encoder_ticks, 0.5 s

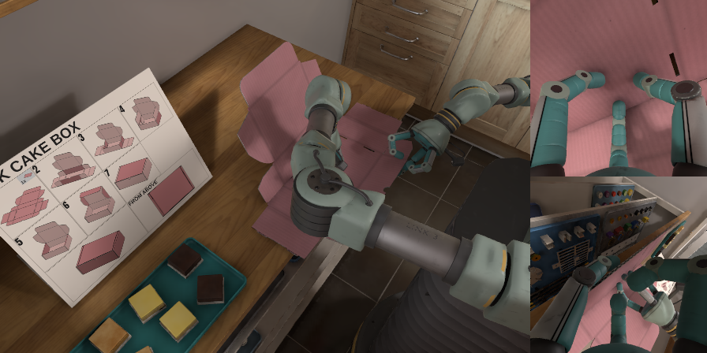R joints 30 56 -45 135 -124 58 156, 380 -91 884, 26 78 -57, 21 53 82, 13, tips 0 -6 150, 16 9 109, -16 9 108. L joints 89 13 -95 80 -122 102 127, 540 26 878, 0 0 -100, -2 100 0, 39, tips 0 28 146, 24 -13 146, -24 -13 147. Torso joints 326. Base. Camera 246 633 1686, 37 -50 -78, -80 -61 1
2393,2682,1531,3587,635,2703,3821,13,0,-6,150,16,9,109,-16,9,108,3058,2199,970,2960,660,3208,3489,39,0,28,146,24,-13,146,-24,-13,147,326,0,0,2048

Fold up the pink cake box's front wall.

2607,2605,1471,3577,559,3007,3996,14,0,7,143,16,9,109,-17,9,108,3046,2199,968,2959,655,3198,3492,44,0,28,147,25,-16,148,-27,-15,148,326,0,0,2048
